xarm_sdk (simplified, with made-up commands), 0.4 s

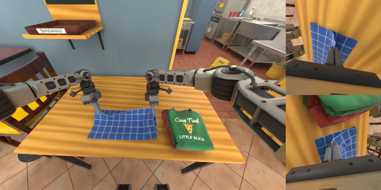R 444 -60 60, -39 -4 -92, -92 0 39, 2. L 449 258 61, -39 -22 -90, 92 -4 -39, 2. Base. Head 0 45. Camera 121 0 521, 71 0 -71, 0 -100 0
right.set_servo_cartesian([443.7, -59.6, 59.9, 157.0, -2.1, -89.0])
right.set_gripper_position(14)
left.set_servo_cartesian([449.0, 257.9, 61.4, -156.5, 12.5, 92.9])
left.set_gripper_position(15)
base.move(0.0, 0.0, 0.0)
head.move(0.0, 45.0)

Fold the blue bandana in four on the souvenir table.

right.set_servo_cartesian([456.6, -59.7, 36.4, 156.4, -2.4, -89.0])
right.set_gripper_position(10)
left.set_servo_cartesian([461.0, 258.7, 38.8, -156.0, 11.7, 93.2])
left.set_gripper_position(27)
